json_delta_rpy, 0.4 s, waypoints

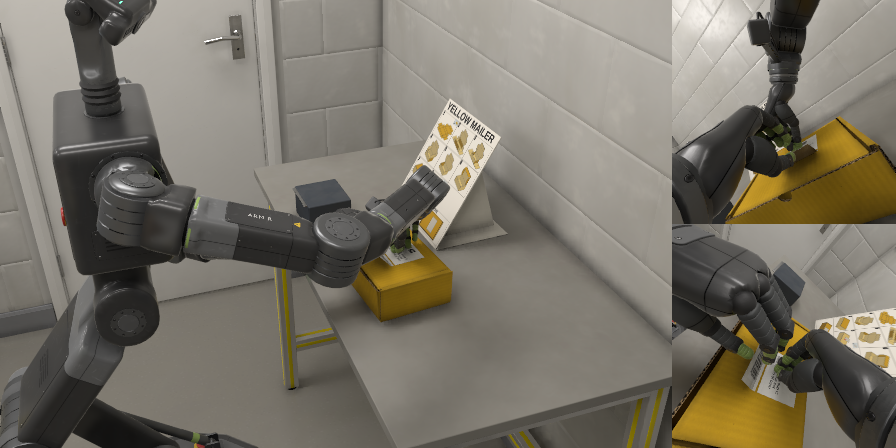R 541 -15 893, 0 1 -100, -1 100 1, 0, tips 14 45 123, 21 50 125, 4 50 125, -12 51 122, -28 53 109. L 484 -26 920, 74 8 -66, -66 -8 -75, 16, tips 15 -31 124, 21 -62 125, 4 -62 125, -12 -63 121, -27 -65 109. Base. Camera 24 -1335 1802, 24 82 -51, 96 -29 -3

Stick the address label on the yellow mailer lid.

{"right": {"position": {"x": -0.9, "y": -1.5, "z": -7.7}, "rotation": {"roll": -0.5, "pitch": 0.2, "yaw": 0.1}, "thumb": {"thumb_x": 3.5, "thumb_y": 15.7, "thumb_z": -6.7}, "index": {"index_x": -1.2, "index_y": -9.6, "index_z": -4.5}, "middle": {"middle_x": -0.5, "middle_y": -3.5, "middle_z": -1.5}, "ring": {"ring_x": 0.0, "ring_y": -0.3, "ring_z": 0.0}, "little": {"little_x": 0.1, "little_y": 0.0, "little_z": 0.0}}, "left": {"position": {"x": -8.9, "y": -2.0, "z": 1.2}, "rotation": {"roll": 0.0, "pitch": 0.1, "yaw": 0.0}, "thumb": {"thumb_x": -0.2, "thumb_y": 0.4, "thumb_z": 0.1}, "index": {"index_x": 0.0, "index_y": -0.1, "index_z": 0.0}, "middle": {"middle_x": 0.0, "middle_y": 0.5, "middle_z": 0.0}, "ring": {"ring_x": 0.0, "ring_y": 0.5, "ring_z": 0.0}, "little": {"little_x": -0.4, "little_y": -0.3, "little_z": 0.0}}, "base": {"forward": 0.0, "left": 0.2, "turn_left": 0.0}}
